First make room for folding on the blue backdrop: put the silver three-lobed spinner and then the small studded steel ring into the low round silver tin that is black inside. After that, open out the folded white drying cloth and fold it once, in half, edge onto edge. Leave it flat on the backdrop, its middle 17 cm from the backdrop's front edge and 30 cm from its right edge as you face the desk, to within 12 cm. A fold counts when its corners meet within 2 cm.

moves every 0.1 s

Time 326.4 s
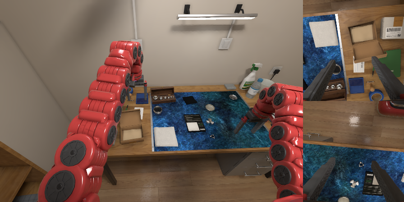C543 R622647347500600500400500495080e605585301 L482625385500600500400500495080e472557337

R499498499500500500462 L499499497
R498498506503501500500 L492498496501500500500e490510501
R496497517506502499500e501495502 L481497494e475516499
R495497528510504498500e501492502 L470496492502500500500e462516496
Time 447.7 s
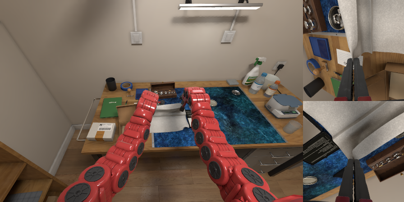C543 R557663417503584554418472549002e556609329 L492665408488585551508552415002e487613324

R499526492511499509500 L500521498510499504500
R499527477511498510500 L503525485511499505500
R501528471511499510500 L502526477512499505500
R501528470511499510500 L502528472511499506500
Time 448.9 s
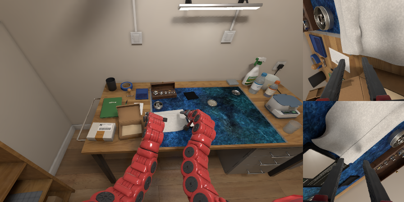C543 R558675401488572569426448542042e547634309 L493677395481573566504567426042e495637303

R503490479488512503500 L501488479491500498500
R502497484484515503500 L502494480487500497500
R503500487483516504500 L502498482485500496500
R504500488483517504500 L502500484483500496500
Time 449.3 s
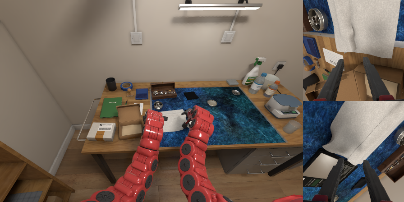C543 R559674396495582557436453561042e544629311 L494675389484582556506557418042e496633303

R504500488483517504500 L502500486483501496500
R503502488483516504500 L502500487483501496500
R503502489483516503500 L502502487483501495500
R503503489482516504500 L502504486483501495500
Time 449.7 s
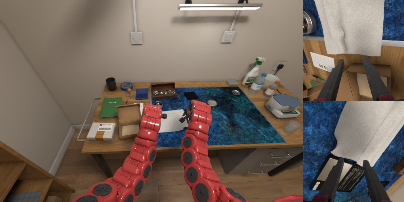C543 R560676392501591541450464579042e546624316 L495676385488591540507541409042e494627310

R504501489483516504500 L502502487483501495500
R503501488483516504500 L501501487483501495500
R503500488483516504500 L502501487482500495500
R502501488483516504500 L502500487483500495500
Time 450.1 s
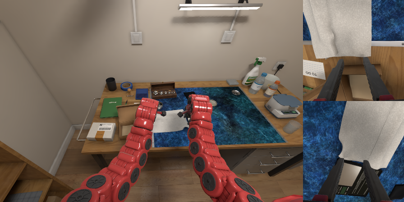C543 R561676389503597523467479592042e552617323 L496676381493597522508523403042e490620317

R503500488483516504500 L502500486483501495500
R502501488483516504500 L502500487483501495500
R502500488484515504500 L501500487484501495500e474461533
R501498491488512503500 L500499490488500496500
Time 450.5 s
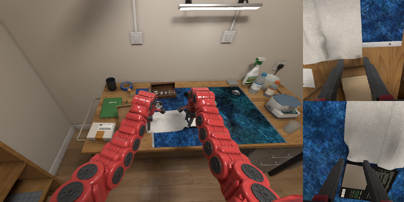C543 R562678386502600504484496599042e560606332 L497677377498600504508504400042e483610326

hold
hold
hold
hold
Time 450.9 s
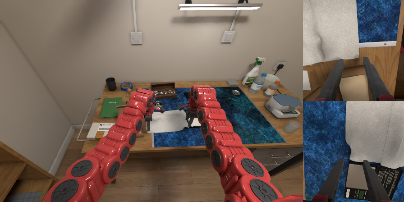C543 R562677385500600500489500599042e562602335 L497677376500600500508500400042e480606329

L499499499
R498505500 L499505500500501500497
R495514501501500500500 L499515500501501500500
R494522502502500500500 L499522501502502500500
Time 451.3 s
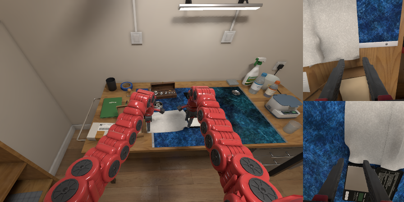C543 R562680386500600501489500599042e562602336 L496680377500600500508500400039e480606330

R494523502 L499524501
R496520501 L499521499
R498516501 L499518499
R499512498 L500513499
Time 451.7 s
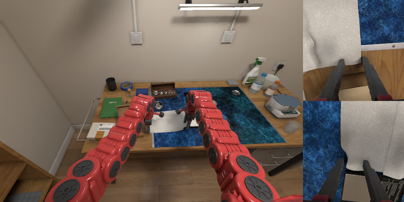C543 R561687386500600501489499599042e560604337 L496687377500600501507501400039e480609329

R499506499
R500501500501500500493 L500502499501500500494
R500499501 L499499501
R500499502500500500490 L499499503500500500487
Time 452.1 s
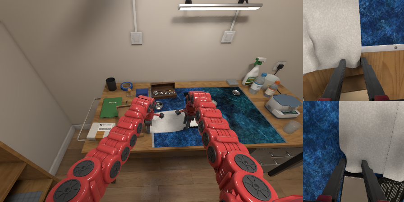C543 R561688387500600502489498599029e560605338 L496689377500600502507502400027e480610329

R499499503 L499499504
R498499503500500500490 L499499504500500500490
R498499502500500500490e486496506 L499499505500500500490
R498498500500500500503e489496504 L499499502500500500504
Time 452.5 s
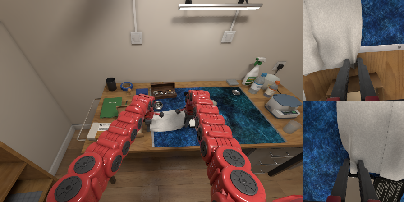C543 R560688389499600502489498599019e557602340 L496689379500600501506501400016e480606332

Re491497502
Re495500499
Re498503498
Re499504497 L499499498
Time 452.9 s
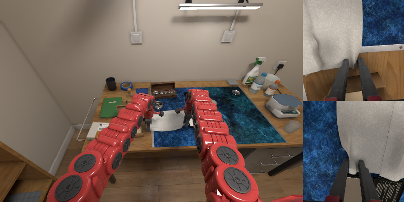C543 R560688389500600502489498599021e555600341 L496688379500600502507502400020e481603333

Re500505497
R500499497e499505497
Re499506497
Re499506497
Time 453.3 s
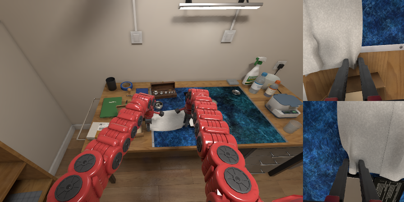C543 R560687389500600502489498599021e555599342 L496688380500600502507502400020e481603333

Re500507496
Re500507496
Re500507496
Re499506497
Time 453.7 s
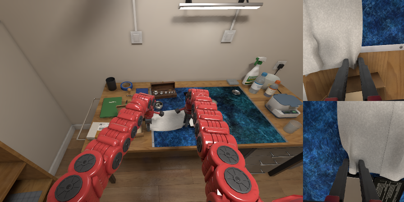C543 R560687389500600502489498599021e555599342 L496688380500600502507502400020e481603333

Re499506497
Re499506497
Re500507496
Re500507496
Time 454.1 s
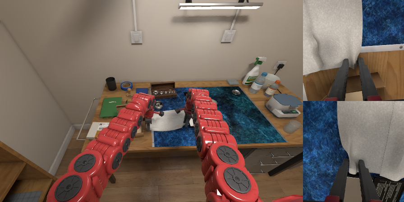C543 R560687389500600502489498599021e555599342 L496688380500600502507502400020e481603333

Re500507496
Re499506497
Re499506497
Re499505497
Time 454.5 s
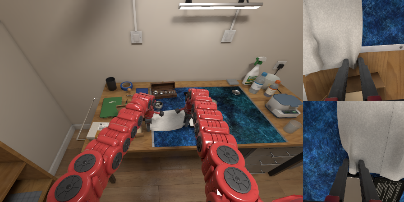C543 R560687389500600502489498599021e555599342 L496687380500600502507502400020e481603333

Re499507496
Re500507496
Re500507496
Re500506497
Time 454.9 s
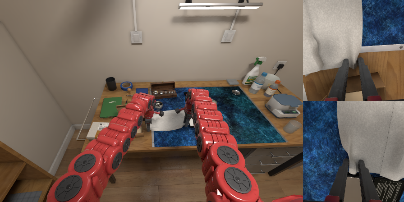C543 R560687389500600502489498599021e556599342 L496688380500600502507502400020e481603333

Re499506497
Re499507496
Re499507496
hold
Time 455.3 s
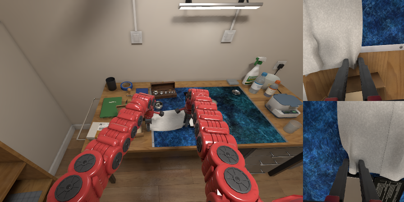C543 R560687389500600502489498599021e555599342 L496688380500600502507502400020e481603333

hold
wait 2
R501499493499502500520 L500499494499501500520
R501500489499503500540 L500500489498501500540
R502500485498503500500 L500500485
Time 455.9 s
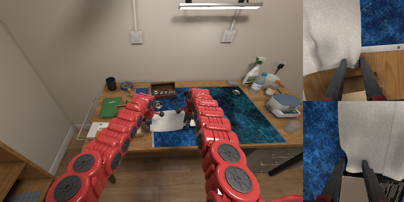C543 R561687387500600501491499600044e556596342 L497688378500600500506500400036e480603333

R501500484 L499500484
R501500489 L500500488
Re496499500
Le499498500
